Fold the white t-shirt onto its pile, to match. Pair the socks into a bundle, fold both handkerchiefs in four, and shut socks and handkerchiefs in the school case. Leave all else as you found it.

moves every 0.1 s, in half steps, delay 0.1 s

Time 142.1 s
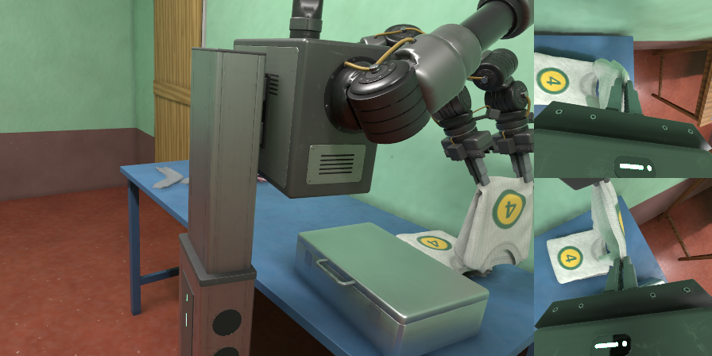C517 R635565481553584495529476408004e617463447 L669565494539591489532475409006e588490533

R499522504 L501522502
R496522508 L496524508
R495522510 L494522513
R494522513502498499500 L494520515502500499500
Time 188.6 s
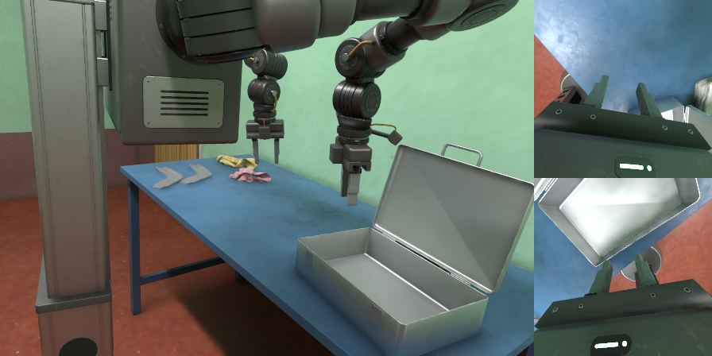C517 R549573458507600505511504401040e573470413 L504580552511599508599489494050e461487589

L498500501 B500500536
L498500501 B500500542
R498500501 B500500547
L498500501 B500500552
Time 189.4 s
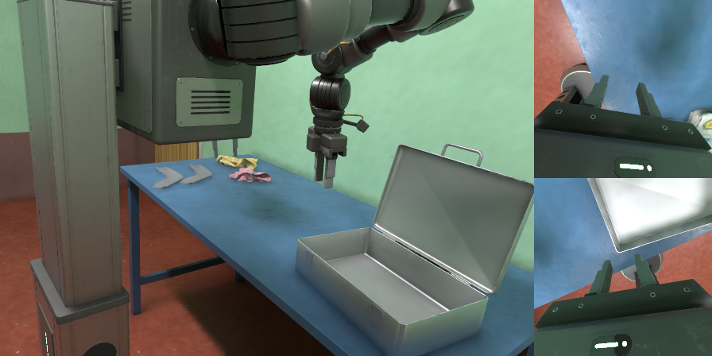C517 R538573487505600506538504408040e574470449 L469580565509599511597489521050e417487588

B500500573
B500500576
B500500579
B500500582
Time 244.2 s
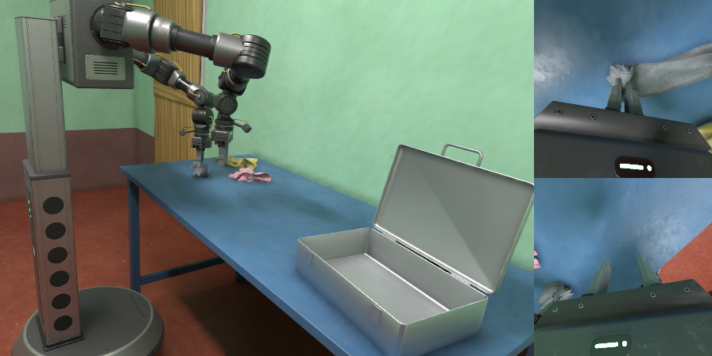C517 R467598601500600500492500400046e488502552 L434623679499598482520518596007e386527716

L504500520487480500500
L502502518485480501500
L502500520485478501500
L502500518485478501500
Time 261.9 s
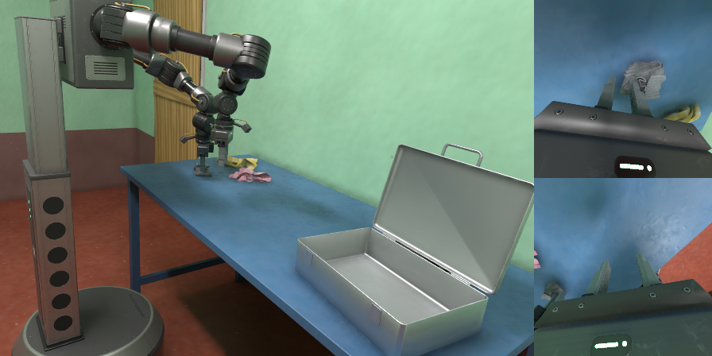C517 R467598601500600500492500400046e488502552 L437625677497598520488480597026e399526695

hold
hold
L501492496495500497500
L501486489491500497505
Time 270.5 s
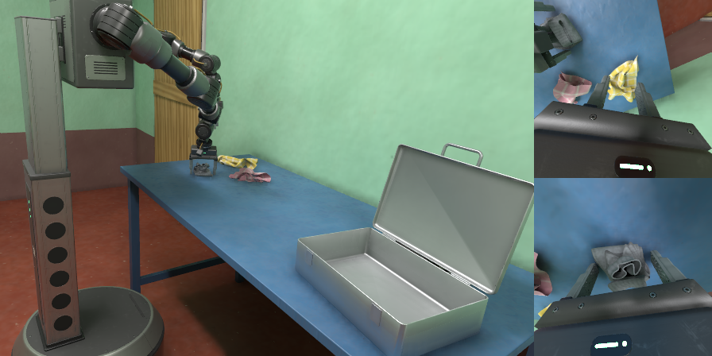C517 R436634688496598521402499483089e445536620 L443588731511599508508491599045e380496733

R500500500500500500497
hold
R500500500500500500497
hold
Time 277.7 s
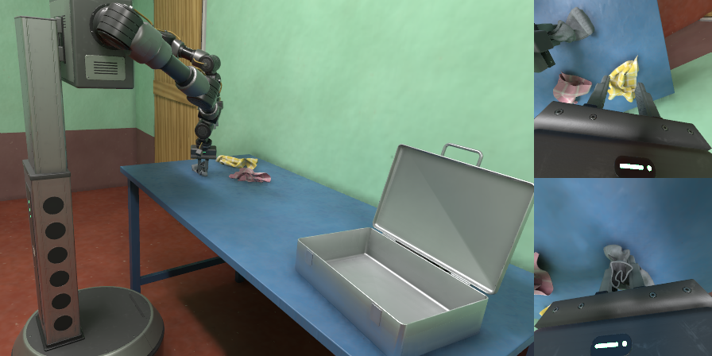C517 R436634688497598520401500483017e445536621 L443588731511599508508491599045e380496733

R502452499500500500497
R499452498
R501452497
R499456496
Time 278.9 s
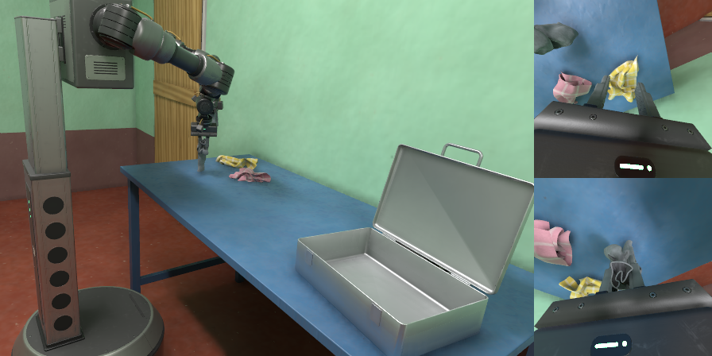C517 R437606685498598519402501483017e459521617 L443588731511599508508491599045e380496733

R510466472496498499500e525474486
R510466465e529468484
R512466460496496499500e532458481
R515468455e535450478
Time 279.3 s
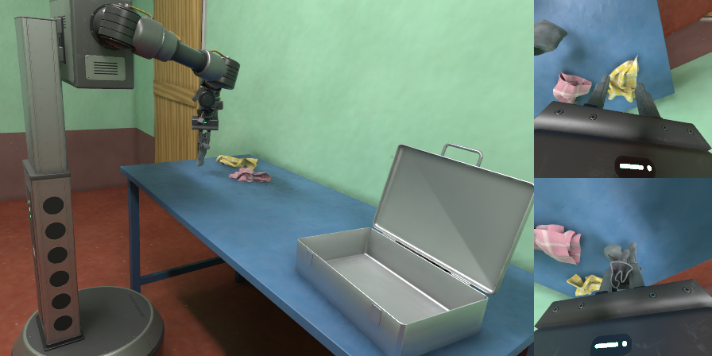C517 R439599679498598517402501481017e465514613 L443588731511599508508491599045e380496733

R517468450496496499500e536450474
R518468446496496499500e533452472
R519468441494496500497e534448468
R521470436494496500500
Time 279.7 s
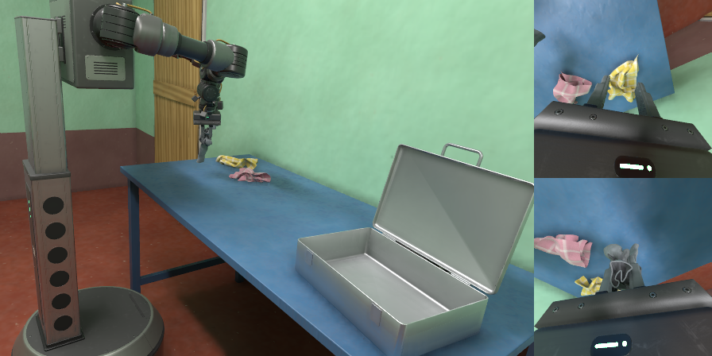C517 R442593669499599515402502479017e471506609 L443588731511599508508491599045e380496733

R522470432494494500500e534462455
R522470427494494500500e531454454
R526472424493494498500e530454450
R526472420493494498500e529462446
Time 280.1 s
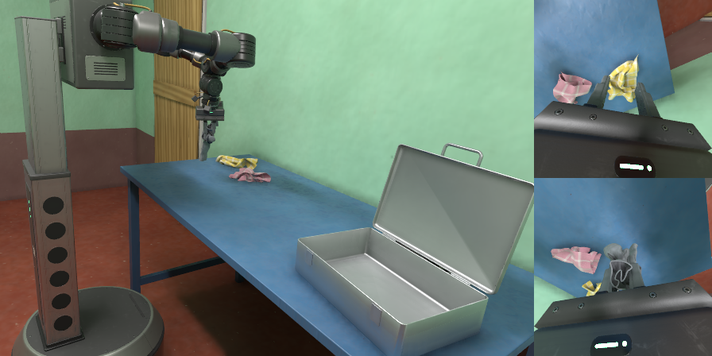C517 R447586655499599511403501475017e478497599 L443588731511599508508491599045e380496733

R527474415494494500497e529474436
R531474414494494500500e527460434 Le498498501
R532476412493494498500e521448436
R530478406491494499500e519460431
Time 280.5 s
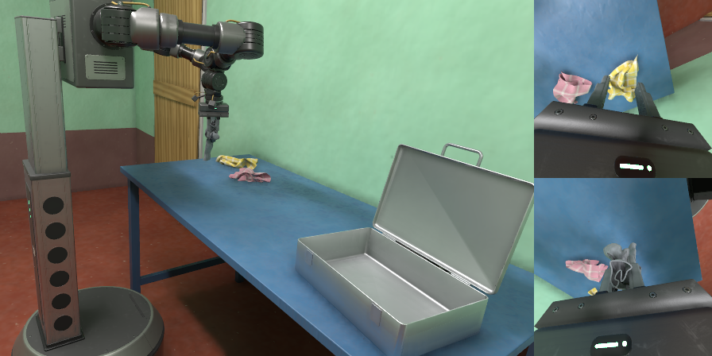C517 R453580638499600507404501471016e484489586 L443588731511599508508491599045e380495733

R531476403492494501497e516470421
R531478410492494501500
R519488441
R508496479497498499497
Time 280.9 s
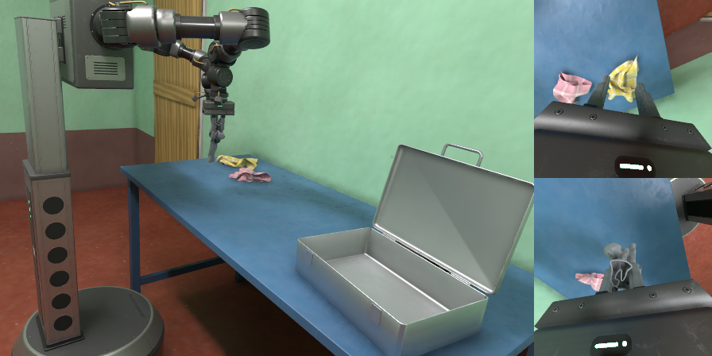C517 R460575616500600501406500466016e488481567 L443588731511599508508491599045e380496733

hold
hold
hold
hold
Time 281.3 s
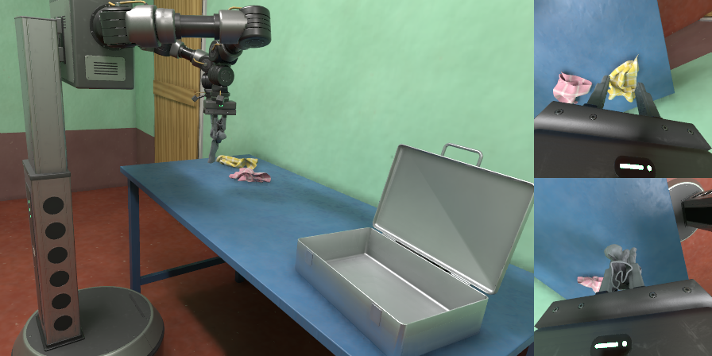C517 R460575615500600500406500466016e488481567 L443588731511599508508491599045e380496733

hold
hold
hold
hold
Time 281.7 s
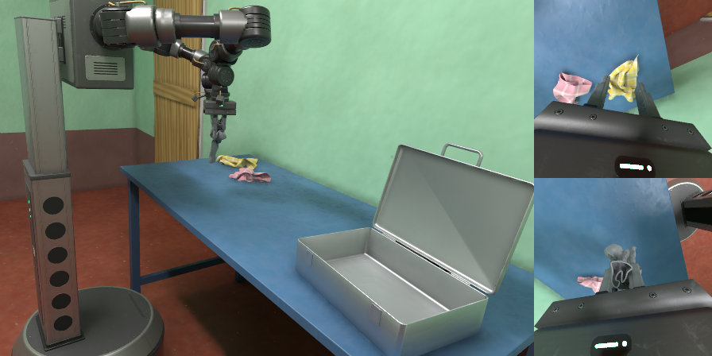C517 R460575615500600500406500466016e488481568 L443588731511599508508491599045e380496733

hold
hold
hold
hold
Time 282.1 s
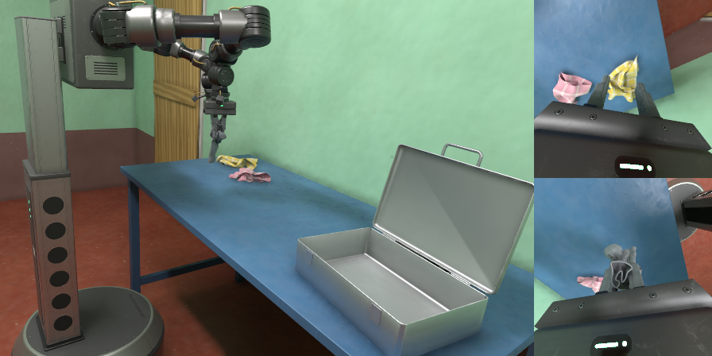C517 R460575615500600500406500466016e488481568 L443588731511599508508491599045e380496733

hold
hold
L498500501
R499498498 L498500501 B500500498
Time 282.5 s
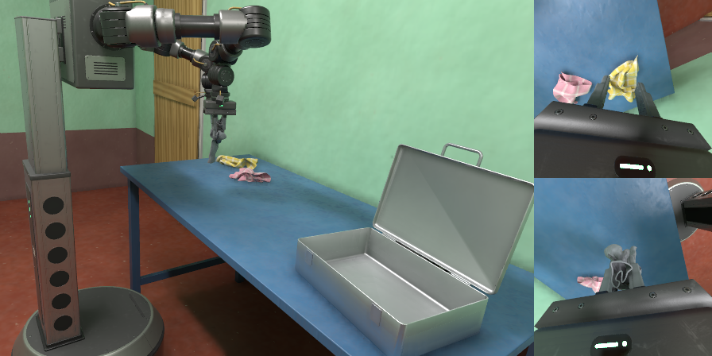C517 R460575615500600500406500466016e488481568 L443588731511599508508491599045e380496733

L498500501 B500500497
R501500496 L497500503 B500500495
R500500494 L493500504 B500500494
R499500492501502502500 L491500505500498500500 B500500492
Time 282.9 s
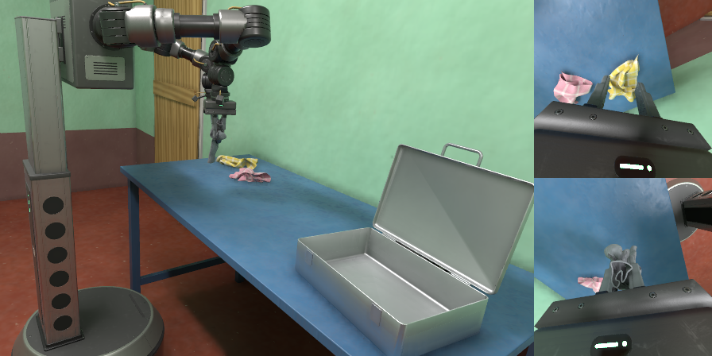C517 R461575614500600500406500467016e488481566 L444588731511599508509491599045e381496733

R500500494 L488498508 B500500491
R500500494 L487498511500496500500 B500500489
R500500494 L483500512 B500500488
R500500494500502500500 L482500514500496500500 B500500486
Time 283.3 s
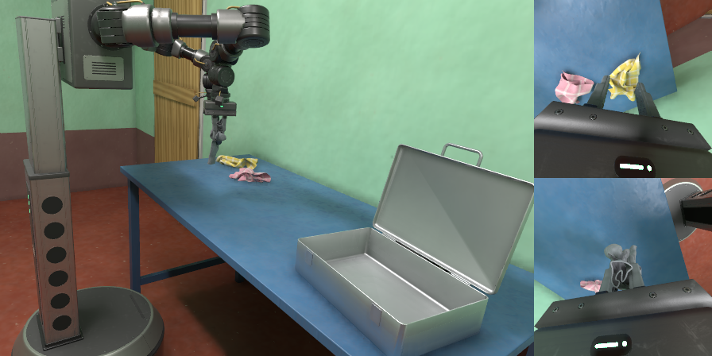C517 R461575609500600501404500470016e487481560 L445588730511599508510491599045e382496734

R501500496 L478500518500496500500 B500500485
R501498496 L475500519500494500500 B500500484
R501498496 L471500520500494500500 B500500484
R499500496 L470500523500494500500 B500500482
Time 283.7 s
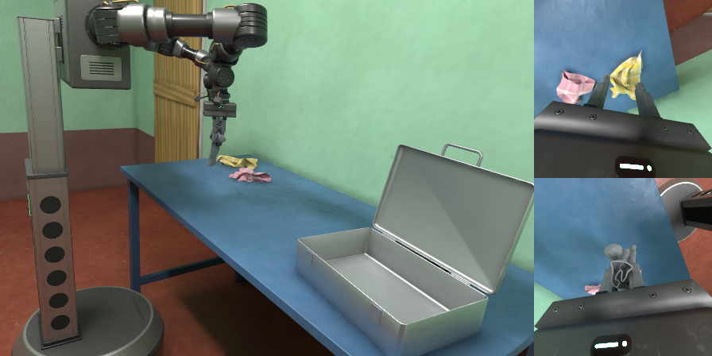C517 R461575603500600501403500475016e486481553 L446588729511599508511491599045e384496736

R499500496500502500500 L468500525500494500500 B500500481
R500500494 L468500523500492500500e471494522 B500500480
L464500526500492500500e468490523 B500500479
R501500496 L463498529500492500500 B500500478
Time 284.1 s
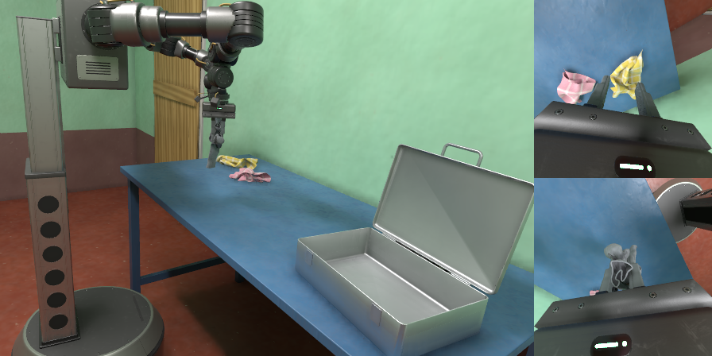C517 R461575595500600501402500482016e483482544 L447588728511599508511491599045e386495738

R499500496499502498500 L461498530500492500500 B500500478
L459502530500492500500 B500500477
R499498498500500500497 L458500533500490500500 B500500476
L456500533500490500500 B500500476
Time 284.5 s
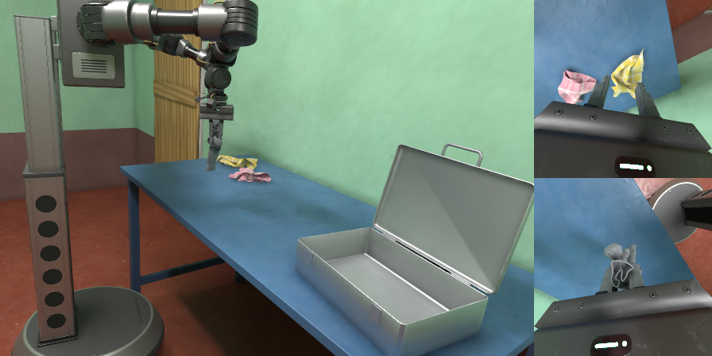C517 R461575586500600500401500489016e479481534 L448588728512599508512491599045e388495741

L456500533500490500500 B500500476
R499500498500502500500 L456500533500490500500 B500500475
R499500498500502500497 L454500534500490500500 B500500475
L453500537500490500500 B500500476
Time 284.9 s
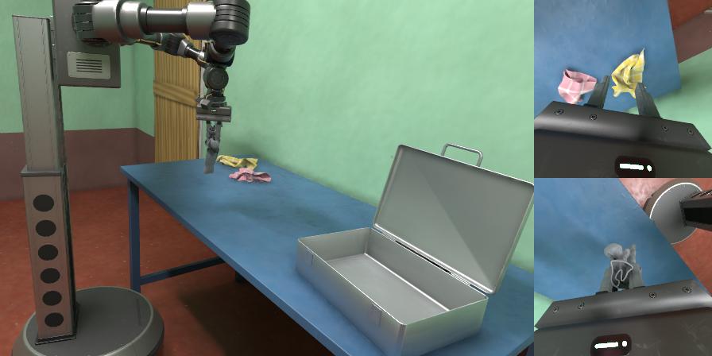C517 R460575577500600500400500497016e474481524 L449588727512599508512491599045e389495744

L453500537500490500500 B500500475
R500498500500500500497 L455500536500490500500 B500500475
L455500536500490500500 B500500475
R500500500500500500497 L455498536500492500500 B500500476
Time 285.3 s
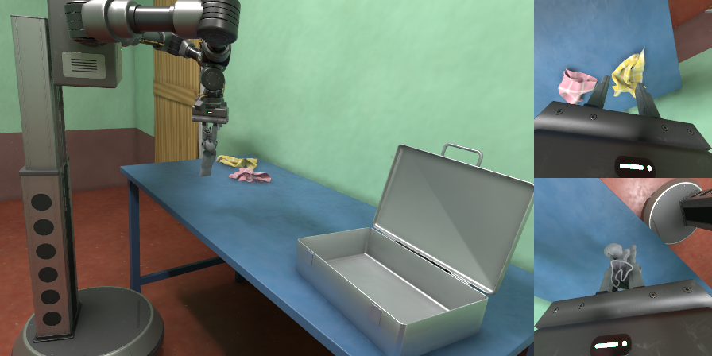C517 R458575568500600500400500504016e468481514 L449588727512599508512491599045e391495746

L452498535500492500500e456492525 B500500477
R499500503500500500497 L453500537500490500500e456490525 B500500477
R501498502 L456500533498490501500 B500500478
R501498502 L458498533499490503500 B500500478
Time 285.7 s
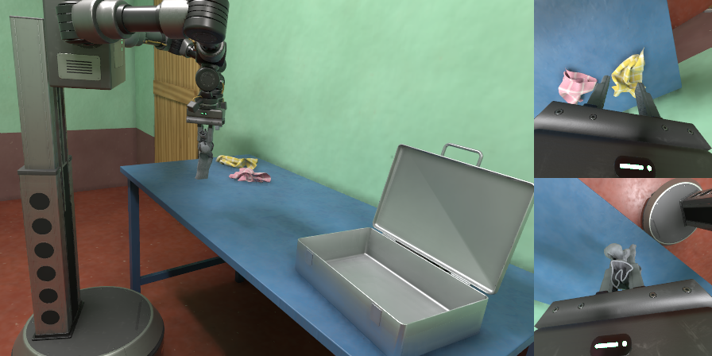C517 R455576560500600501401500511016e461482505 L448588728512599508512491599045e391494749

R501498502500500500497 L458498533501490502500 B500500479
R501500502 L460500532500492500500 B500500480
R501500502500500500497 L459502530500492500500 B500500481
R501500504 L461500530500492500500 B500500482
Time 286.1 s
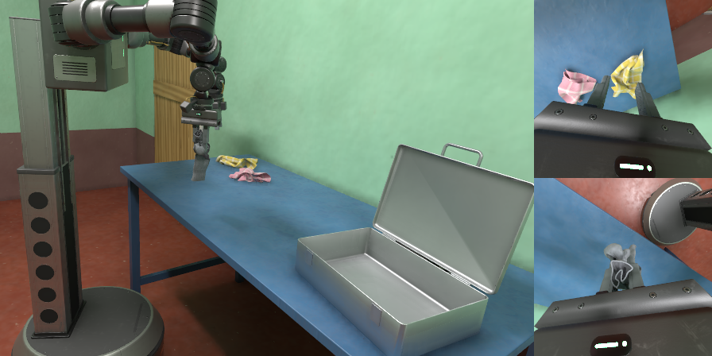C517 R453575554500600501402500517016e455482498 L448588728512599507512491599045e392493750

R501500504 L464500526500492500500 B500500483
R501500504500498500497 L466500526500492500500 B500500484
R501500504 L468500525500494500500 B500500486
R501500504 L470500523500494500500 B500500487
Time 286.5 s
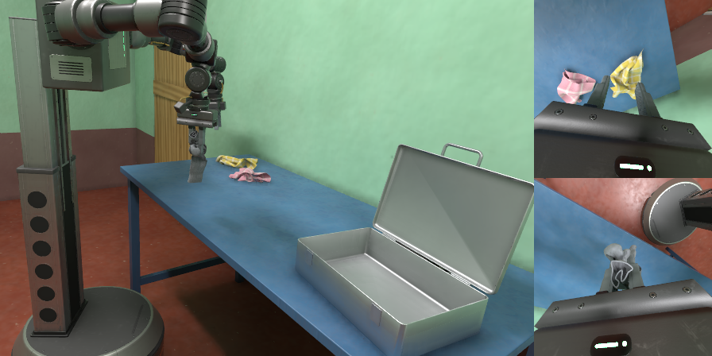C517 R451575548500600501402500522016e449482492 L447588729512599508511491599045e391493752

R502500506 L471500522500494500500 B500500488
L475500519500494500500 B500500489
R503500503499498498497 L478500518500494500500 B500500491
R504500505 L480500515 B500500493
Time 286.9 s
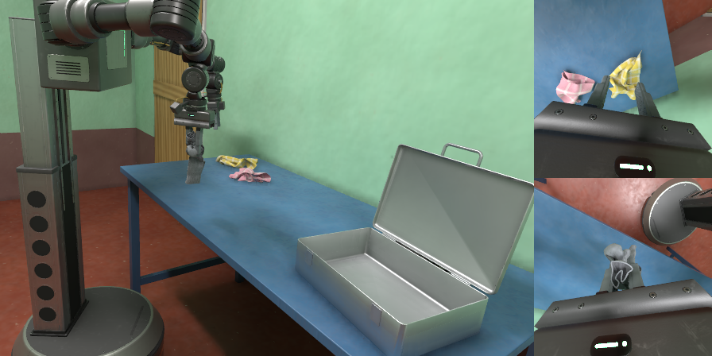C517 R449575546500600501403500525016e447482490 L446588730512599507510491599045e390494752

R502500506 L482500514500496500500 B500500494
R502500506 L485500511e487492504 B500500495
R501500504500498500500 L488500508500498500500
R501500504 L491500505500498500500
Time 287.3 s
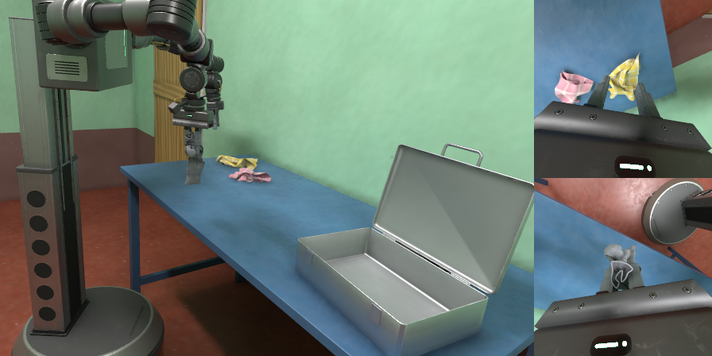C517 R449575545501600500403500526016e445482489 L444588731512599508509491599045e389493753

R502500506 L491500505
L495500504
R501500504 L497500503
L496500501501498502500
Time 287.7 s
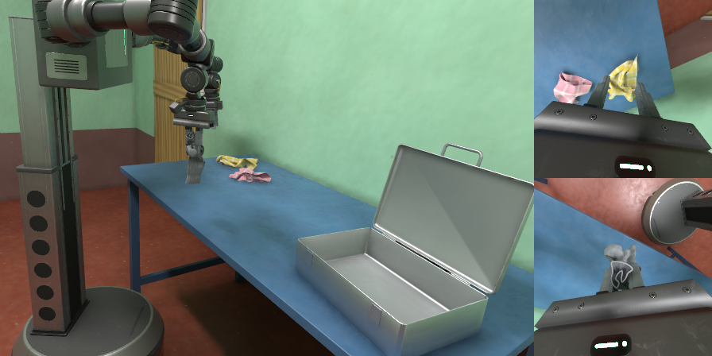C517 R449575546500600501403500525016e446482490 L443588732512599508508491599045e388493753

R500500500
L502498499500500500500
hold
L500500500
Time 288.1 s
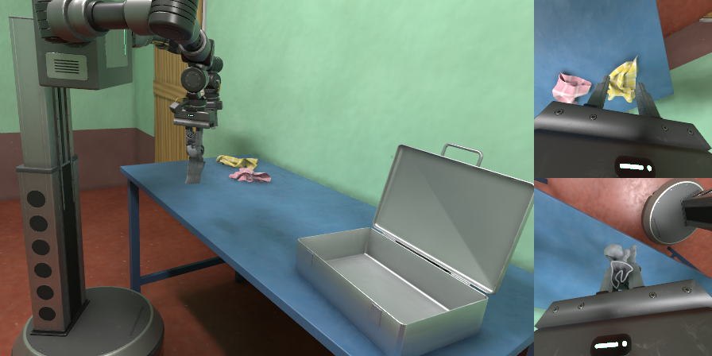C517 R450575546500600501403500525016e446482491 L443588732511599508508491599045e388493753

hold
R499500498
R500500500
L507504496
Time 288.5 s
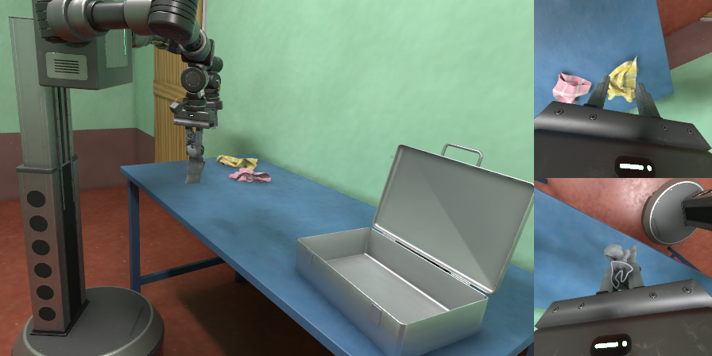C517 R450575546501600501403500525016e446482491 L443588732511599508508491599045e388493753

L524514490499502503500
L539522485497504505500
L546524481497506505500
L546526481
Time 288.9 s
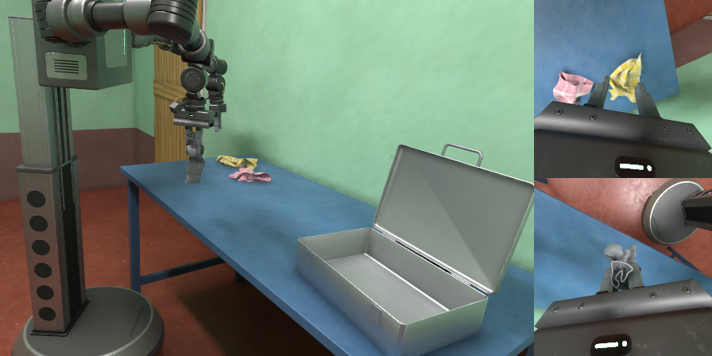C517 R449575546501600500403500525016e446482491 L448591730509599506510493599045e394494751

L544526481499504503500
L544524481497506503500
L544524481497506503500
L544524481499504503500
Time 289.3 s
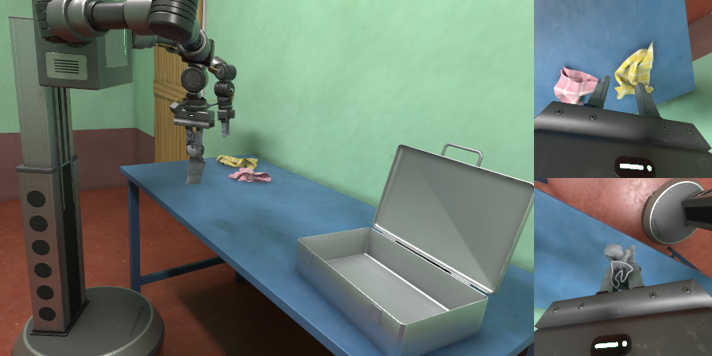C517 R450575546501600500403500525016e446482491 L458597725507600504514495599045e405497746

L544526481499504504500
L544526481499504504500
L544524481497504503500e550512460
L544524481497504503500
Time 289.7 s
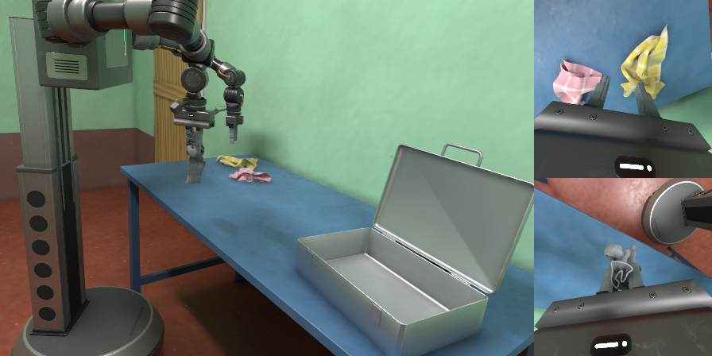C517 R450575546500600500403500525016e446482491 L468603721504600503517497598045e415501738

L545524483499506503500
L542526482499506503500
L546526481497504503500
L539522483499504503500
